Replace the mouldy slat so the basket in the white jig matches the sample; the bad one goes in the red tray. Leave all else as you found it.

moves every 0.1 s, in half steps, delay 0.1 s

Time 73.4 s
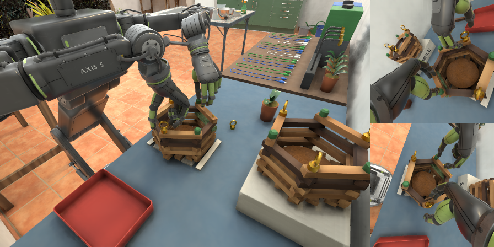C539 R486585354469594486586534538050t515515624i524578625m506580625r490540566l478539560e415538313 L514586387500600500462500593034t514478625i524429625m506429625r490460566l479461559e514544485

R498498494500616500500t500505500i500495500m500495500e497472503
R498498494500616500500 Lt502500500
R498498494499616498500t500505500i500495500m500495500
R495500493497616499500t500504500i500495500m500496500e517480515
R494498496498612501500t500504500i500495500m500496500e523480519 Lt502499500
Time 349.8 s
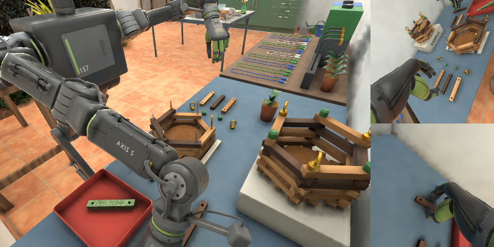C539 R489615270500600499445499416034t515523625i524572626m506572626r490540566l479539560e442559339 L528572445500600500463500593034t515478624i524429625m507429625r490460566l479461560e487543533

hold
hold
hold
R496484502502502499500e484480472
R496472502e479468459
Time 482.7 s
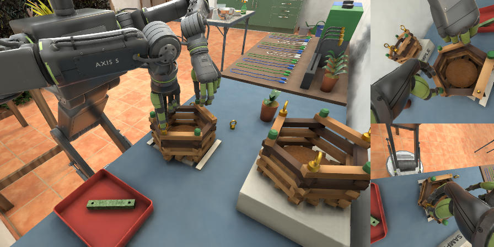C539 R485585354506594466486534593006t515536625i523557625m506557625r490540566l479539559e422532318 L513586387500600500463500593034t515477624i524429625m507429625r490460566l479461560e512529486

R500498500500504500500t500500499i500495500m500501500
R500500500500526500500t500502499m500499500e496488500
R502500499500554500500t500510497i500498499m500496498r500500499
R503498497500584500500t501516495i499497498m499493497r500500497l500500498
R505498496499606498500t502518494i499497498m499491496e474478489 Lt502498500
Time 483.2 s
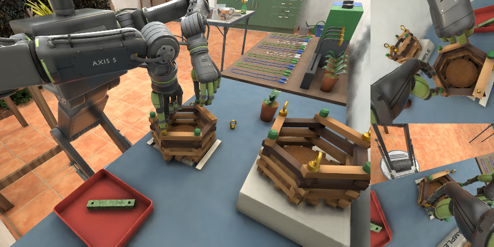C539 R485585354495594466513534593003t515537624i524552625m507557626r490540565l479539559e419530317 L513586387500600500463500593033t515477624i524429625m507429625r490460566l479461560e512529486

R505500496497614499500i499496498r500500497l501500497
R502500495498616501500t503517494i499495498m499490496r500500497e478464498
R502498495500616500500t502515495m499491496l501501498
R500498494499616498500t503517494m499490496r500500497l500500498e485452510
R497500493497616499500l500500498
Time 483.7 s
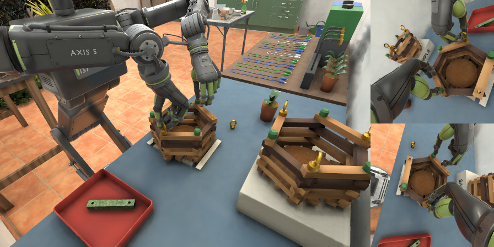C539 R486585353468594488588534532001t515538624i523553625m506556625r490540561l479540555e413519317 L513586387500600500463500593034t515478624i524429625m507429625r490460566l479461560e512529486

R497500493498618501500t502516495m500491496r500501497l500500498
R495500493498618501500t502517494m500490495r500501497l500501498e508454531
R493498494498616501500e515454537
R494498496498616501500r500501498l500501499e520462539
R492500497498612501500t502515495m500491496l500501499 Lt501498500
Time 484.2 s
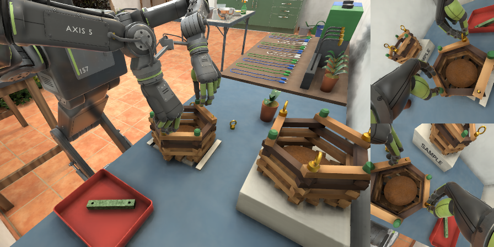C539 R486585352475594523568534435001t515539624i523553625m506557625r490541557l479540552e415508325 L513586387500600500463500593033t515477624i524429625m507429625r490460566l479461560e512529486

R492500497498594501500t502514495i499496498m500492496r499501499
R495498498500570500500t501511496i499497499m499493497e519486525
R497498499501540502500t500504499i500499500m499498499r500500501
Rt500499500i500501500m499501500r501500500
Rt500497500i500503500m500503500 Lt501499500
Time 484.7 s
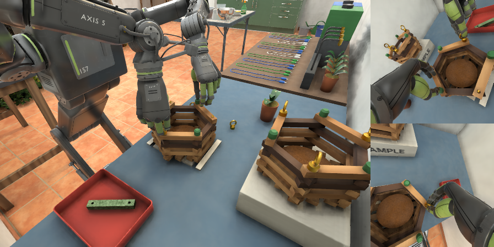C539 R485585352494594533514534407003t515538625i523553625m506557626r490542557l478541551e418504330 L513586387500600500463500593033t515477624i524429625m507429625r490460566l479461560e512529486

Rt500496500i500506500m500505500
R498500501t500484499i500518500m500516499r500499502l500500503
Rt500478500i500523501m500520500r499498506l500499503
Rt500483500m500515500l501497504
Rl501498505
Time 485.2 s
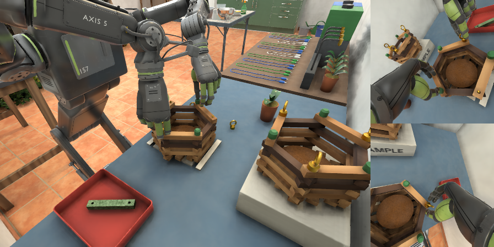C539 R485585352494594533514534407041t515519625i523574626m506576625r490540560l478540554e419505330 L513586387500600500463500593034t515478624i524429625m507429625r490460566l479461560e512529486

Rr500500502
Rr500500502l500501503
Rr500500502l500500502
R497498499500496500500r500500502
R500498500500474500500
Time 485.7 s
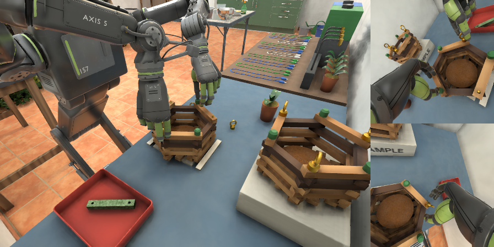C539 R485585353494594533515534407050t515514625i523579626m506579625r490540564l479539559e419505330 L513586387500600500463500593034t515478624i524429625m507429625r490460566l479461560e512529486

R503498501502446499500r500500501
R503498503502416499500e481516473
R503498503502394499500
R502498506502386499500e481532464 Lt502498501
R502500506502384499500
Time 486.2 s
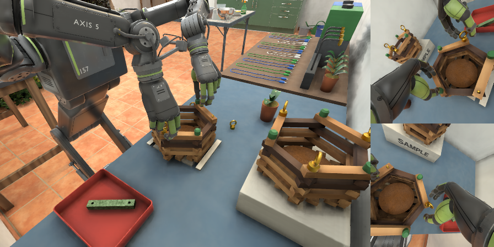C539 R486585353473594522572535440050t515514625i523579626m506579625r490540566l479539560e414510322 L513586387500600500463500593034t515478624i524429625m507429625r490460566l479461560e512529486

R500500506500384500500
R499500507500384500500e497544476
R498498505502384499500
R496498506502382499500t500505500i500495500m500495500e510542487
R493498505502382499500
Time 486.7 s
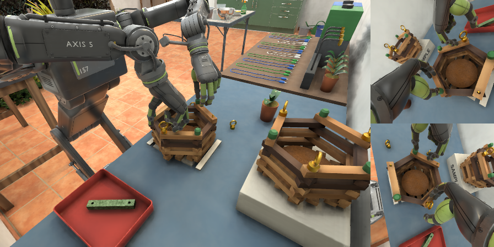C539 R486585353469594486586534537050t515514625i523579626m506579625r490540566l479539560e414522316 L513586387500600500463500593034t514478625i524429625m507429625r490460566l479461560e512529486

R493498505500384500500t500505500i500494500m500495500 Lt503497499
R493500503500384500500t500505500i500494500m500495500e526532507
R492498501501388502500t500505500i500494500m500495500e529524512
R494498500503406501500t500505500i500494500m500495500e524518512
R496498500502430499500t500505500i500494500m500495500 Lt502498500
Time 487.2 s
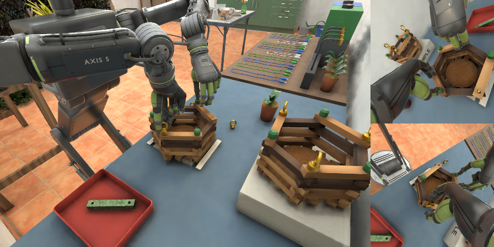C539 R485585354497594466508534594033t515522625i523569626m506570625r490540566l479539560e420530317 L513586387500600500463500593033t515477624i524429625m507429625r490460566l479461560e512529486

R497500499500462500500t500506500i500494500m500495500
R497500499t500506500i500493500m500495500
R498498501500498500500t500506500i500493500m500495500
Rt500506500i500493500m500495500
Rt500506500i500493500m500495500
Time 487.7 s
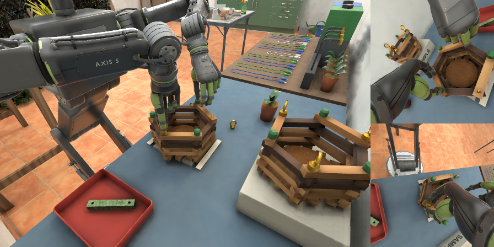C539 R485585354506594467485534593015t515531625i523558626m506562625r490540566l479539560e422531318 L513586387500600500463500593033t516477624i524429625m507429625r490460566l479461560e512529486

Rt500506500i500493500m500495500 Lt501499501
Rt500506499i500495499m500495500
Rt500502500m500495500
Rt500502499i500497499m500499500
Rt501509497i499494498m500497498l500500499
Rt501516495i498491497m500495497r500500497l501500497
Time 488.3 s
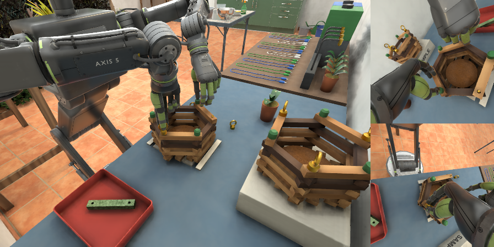C539 R485585354506594467485534593003t515536625i524552626m506556626r490540566l479539560e422531318 L513586387500600500463500593033t515477625i524429625m507429625r490460566l479461560e512529486

Rt502520493i497489496m500492496
R497498499500504500500r500500497l501501497
R499500498500528500500t502518493r500500497l501501497
R501500497497556499500
R503498497497584499500r500500497l500500498e479480491 Lt500499500
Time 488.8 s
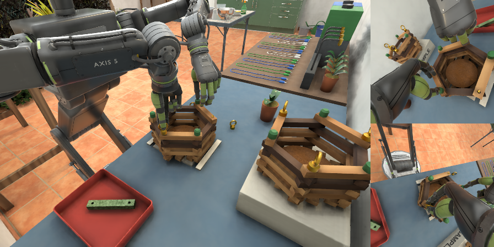C539 R485585354498594466506534594001t514537624i524550626m507556625r490540561l479540555e420531317 L513586387500600500463500593033t516477625i524429625m507429625r490460566l479461560e512529486

R505498496497604499500 Lt500500499
R504500494498614501500t504518494i497492497m498491496r500501497l500500498e474466493
R503500492498616501500
R501500491497618499500
R499500492497618499500t504518493r500501499l500501499e483452511 Lt500499501
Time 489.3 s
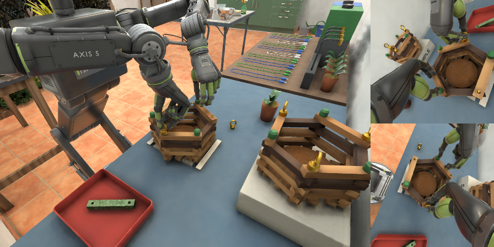C539 R486585353469594485584534541001t514537625i524550626m506556625r490540558l479540552e414522316 L513586387500600500463500593034t515478623i524429625m507429625r490460566l479461560e512529486

R499500492497616499500e490448519
R497500493497616499500e499452524
R494500491498616501500r499501499l500501499e508454529
R493500492498618501500e514458535 Lt501500501
R491500495498618501500e519464537
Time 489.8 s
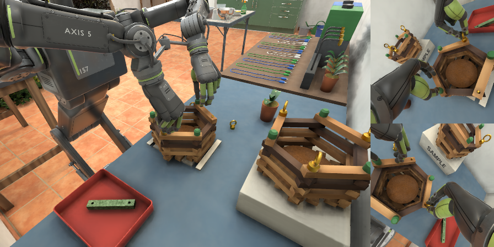C539 R486585352473594521575534443000t515537624i523549625m505556625r490542556l478541551e414509322 L513586387500600500463500593034t515478624i524429625m507429625r490460566l479461560e512529486

R492500497498612501500r500502499e524470538
R495500498498594501500
R495500498499570503500t502514496i499495498m500493497r500501500
R497500499501540502500t501505499i500499500m500498499r500499500
Rt500499500i500502500m500501500
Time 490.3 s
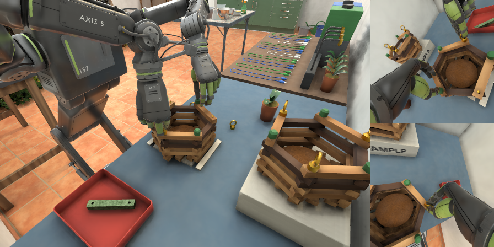C539 R485585352494594533515534407002t515536625i523549625m506556625r490543556l478542551e418505329 L513586387500600500463500593033t515477625i524429625m507429625r490460566l479461560e512529485

Rt500498499i500504500m500504500r500499500 Lt501500500
Rt501496499i500506500m500505500
Rt501485499i501523500m500516500r500498503l501498502
Rt501474499i501526500m500521500r500499506l501498505
Rt500482500i500521500m500515500r500499505l500499504 Lt502499500
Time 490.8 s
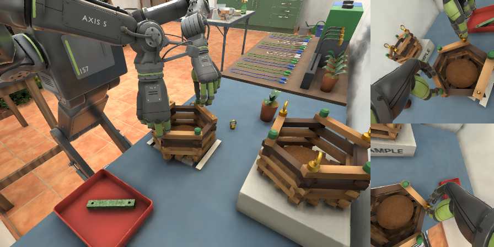C539 R485585352494594534515534407036t516520624i524570625m506572625r490540559l479540553e418505329 L514586387500600500463500593035t514479625i524429625m507429625r490460566l479461560e512529486

Rt499493500m501507500l500499503
Rt499502500r500500502l500500503 Lt503498499
R497498499500496500500r500500502 Lt503498500
R500498500500474500500r500500502l500500503 Lt503498500
R503498503500444500500r500500502e488506487
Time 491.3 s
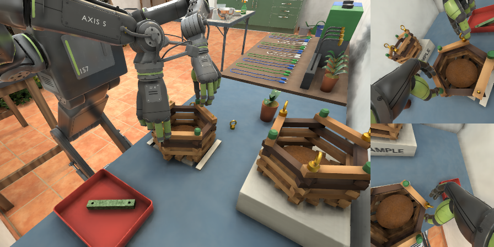C539 R485585352491594533522534409050t515514624i524579625m506579625r490540563l478539558e418505329 L513586387500600500463500593034t515478624i524429625m507429625r490460566l479461560e512529486

R504498505502416499500r500500502 Lt503499500
R504498505502396499500r500500502l501500501
R502500504502386499500e481532464
R500500504500384500500 Lt502499501
R500498506500384500500
